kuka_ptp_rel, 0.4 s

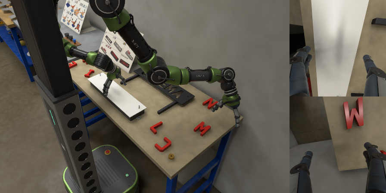R joints 30 24 62 -38 -70 -108, 532 -554 102, 0 0 -100, 7 100 0, 126, tips 0 -75 146, 12 74 147, -12 74 147. L joints -66 -27 112 -39 -72 -107, 236 48 78, 1 4 -100, 100 0 1, 126, tips 0 75 145, 12 -74 146, -12 -74 146. Torso joints 826. Base. Camera -346 -947 961, 49 59 -64, 77 -64 0

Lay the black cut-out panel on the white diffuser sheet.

R: PTP_REL {A1 -0.03, A2 0.08, A3 -0.16, A4 -0.03, A5 0.02, A6 0.06}
L: PTP_REL {A1 13.88, A2 9.84, A3 -0.79, A4 5.94, A5 1.25, A6 -16.99}
